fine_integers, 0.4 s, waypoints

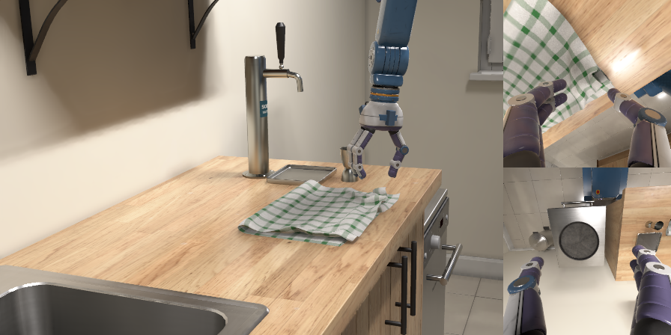R 532 -233 1334, 0 0 -100, 0 100 0, 126, tips 0 -75 146, 12 74 147, -12 74 147. L 434 291 978, 8 8 -99, -73 -68 -11, 60, tips 0 39 146, 12 -38 147, -12 -38 147. Camera 76 1709 1340, 40 -88 -23, -91 -41 -4
53231,-23345,133403,42,-31393,-7,12610,0,-7488,14559,1152,7363,14674,-1152,7363,14674,43444,29124,97790,-27811,12137,-649,6002,0,3921,14560,1152,-3796,14684,-1151,-3785,14661

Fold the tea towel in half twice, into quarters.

53367,-23391,133379,38,-31404,1,12610,0,-7487,14560,1151,7360,14675,-1152,7360,14675,44034,29172,97395,-28834,12320,27,6069,0,3914,14599,1151,-3854,14702,-1152,-3786,14661
